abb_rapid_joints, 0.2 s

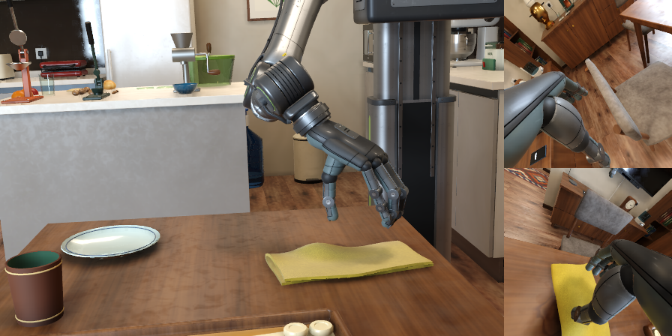R joints 25 24 77 59 -85 -61, 644 -312 79, -2 3 -100, 42 91 2, 77, tips 18 8 148, 25 103 149, 5 103 149, -15 103 145, -33 106 130. L joints 31 12 96 9 -89 10, 728 266 198, 0 0 -100, -100 0 0, 114, tips 18 13 147, 25 -124 148, 5 -124 149, -15 -125 145, -33 -123 122. Torso joints 825. Camera 1608 -524 368, -98 4 -21, 5 100 -4
T_ROB_R: MoveAbsJ [25.0,24.5,76.9,58.9,-84.8,-60.7], vmax, fine, tool0;
T_ROB_R: g_MoveTo 77.2;
T_ROB_R: Set_thumb [18.0,8.1,148.3];
T_ROB_R: Set_index [24.9,103.1,149.0];
T_ROB_R: Set_middle [4.6,103.0,148.9];
T_ROB_R: Set_ring [-14.8,103.3,145.2];
T_ROB_R: Set_little [-32.7,106.1,130.0];
T_ROB_L: MoveAbsJ [31.3,12.4,95.8,8.9,-88.8,9.8], vmax, fine, tool0;
T_ROB_L: g_MoveTo 114.2;
T_ROB_L: Set_thumb [17.9,12.6,147.0];
T_ROB_L: Set_index [25.1,-124.1,148.4];
T_ROB_L: Set_middle [4.7,-124.5,149.1];
T_ROB_L: Set_ring [-14.9,-125.3,144.7];
T_ROB_L: Set_little [-33.4,-123.0,122.4];
Set_torso [825.1];

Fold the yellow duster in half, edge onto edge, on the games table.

T_ROB_R: MoveAbsJ [20.6,27.4,81.7,58.9,-79.9,-49.9], vmax, fine, tool0;
T_ROB_R: g_MoveTo 77.4;
T_ROB_R: Set_thumb [18.1,8.0,148.3];
T_ROB_R: Set_index [24.9,103.3,149.0];
T_ROB_R: Set_middle [4.7,103.1,148.9];
T_ROB_R: Set_ring [-14.7,103.0,145.1];
T_ROB_R: Set_little [-32.5,106.1,130.1];
T_ROB_L: MoveAbsJ [31.3,12.4,95.7,8.9,-88.7,9.8], vmax, fine, tool0;
